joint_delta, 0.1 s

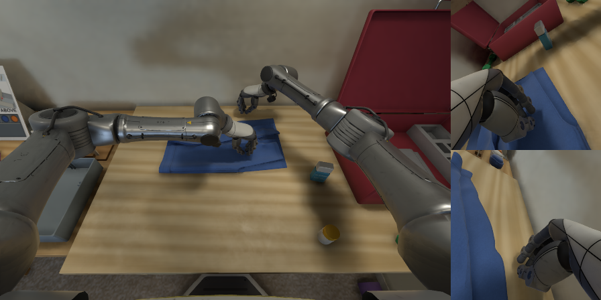R joints 64 26 -48 54 85 -55 -36, 820 -94 845, 5 9 -100, 48 87 10, 2, tips 18 46 131, 25 65 136, 6 64 135, -12 68 132. L joints 66 35 -79 105 65 -40 7, 584 -72 844, 2 -8 -100, -21 97 -8, 4, tips 18 -44 132, 26 -63 135, 7 -63 134, -11 -70 132. Torso joints 711. Base. Head 0 50. Camera 134 0 1404, 63 0 -77, 0 -100 0

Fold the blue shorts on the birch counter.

R488526488564461508589540t495474503i499516499m500517501r500512499 L491520514529454476567540t496524502i499482500m500482501r500489499
